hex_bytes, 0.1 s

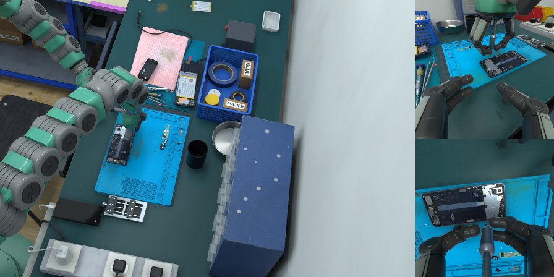R -70 1491 942, 1 100 0, 22 0 98, 13, tips 0 -16 129, 12 15 130, -12 15 131. L -158 1479 1041, 66 51 -55, -64 0 -77, 40, tips 0 29 145, 12 -28 146, -12 -28 147. Camera 1531, 11 84 53, 99 -13 0

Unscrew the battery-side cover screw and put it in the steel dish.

8097FD7F78038009D9E58800800800800800800800800800800800800800800800AED800800800800800800800800800
